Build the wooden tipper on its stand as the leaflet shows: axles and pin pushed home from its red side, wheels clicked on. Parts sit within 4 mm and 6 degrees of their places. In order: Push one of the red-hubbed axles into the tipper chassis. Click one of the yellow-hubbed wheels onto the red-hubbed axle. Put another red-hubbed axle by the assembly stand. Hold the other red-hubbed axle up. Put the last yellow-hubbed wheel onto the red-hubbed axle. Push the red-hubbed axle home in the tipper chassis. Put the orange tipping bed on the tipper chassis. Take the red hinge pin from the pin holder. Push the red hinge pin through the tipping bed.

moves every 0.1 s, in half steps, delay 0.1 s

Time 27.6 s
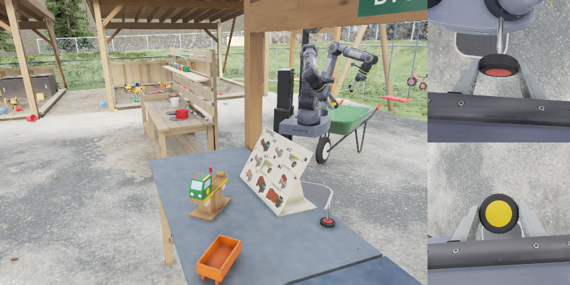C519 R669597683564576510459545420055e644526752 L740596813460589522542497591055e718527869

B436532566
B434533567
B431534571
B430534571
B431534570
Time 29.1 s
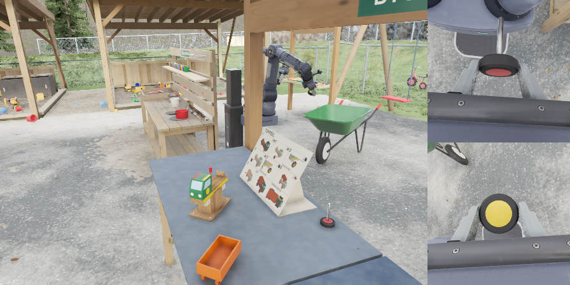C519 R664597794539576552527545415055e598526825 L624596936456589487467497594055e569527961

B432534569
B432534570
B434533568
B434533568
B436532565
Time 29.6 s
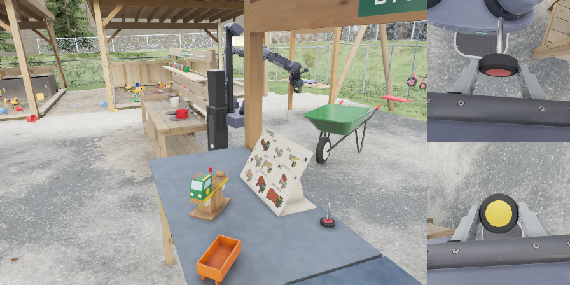C519 R645597825525576560547545424055e574526839 L571596953460589477444497583055e512527964

B438531564
B439530563
B442529560
B444528557
B446528555
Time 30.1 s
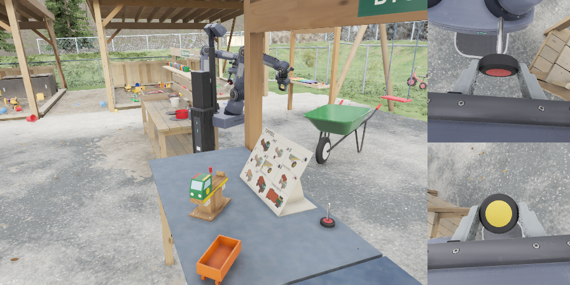C519 R622597847511576564562545436055e550526846 L521596956467589469427497569055e462527954

B448527553
B452525550
B454524548
B458522544
B460521541
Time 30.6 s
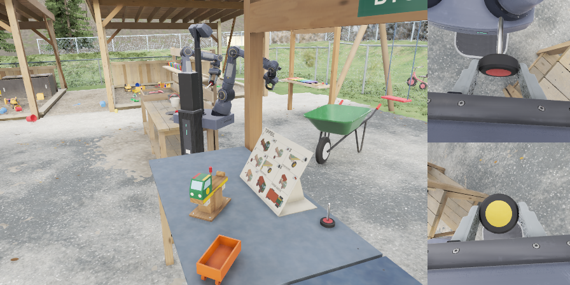C519 R600597862499576565573545449055e529526847 L481596950473589463416497554055e424527938

B463519538
B466518535
B469517533
B473515528
B476513525
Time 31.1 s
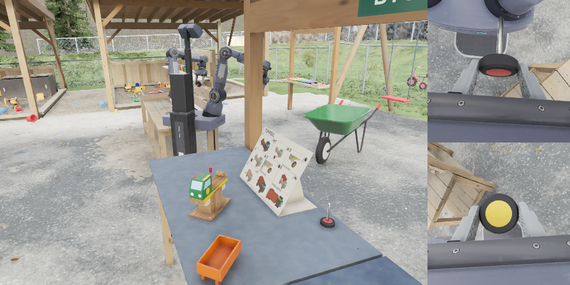C519 R582597870491576565579545459055e515526846 L453596941478589460410497543055e399527923

B479511522
B482510519
B486508515
B489506511
B493504508
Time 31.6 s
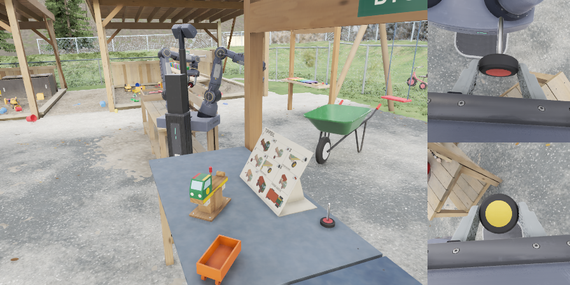C519 R573597873486576564582545464055e508526845 L439596935481589458407497536055e388527914

B496503504
B498502501
B496503499
B492505499
B487509498
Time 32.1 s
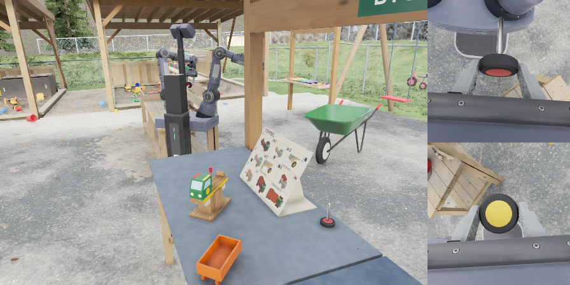C519 R571597873486576564582545465055e506526843 L436596934481589458407497536055e385527913

B482513497
B478516496
B474518495
B469521494
R496498497 B466524494
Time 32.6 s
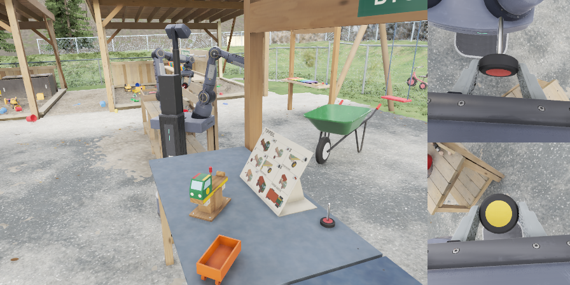C519 R559597864487576564582545464055e493526834 L426596927481589458407497537055e373527905

B461527493
B458530492
B454532492
B451535491
B449536491
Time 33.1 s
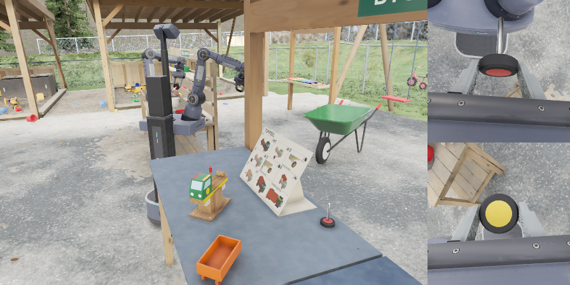C519 R538597846488576564581545462055e470525819 L406596913479589459408497539055e352527893

B445539490
B443541490
B441542489
B440543489
B439543489
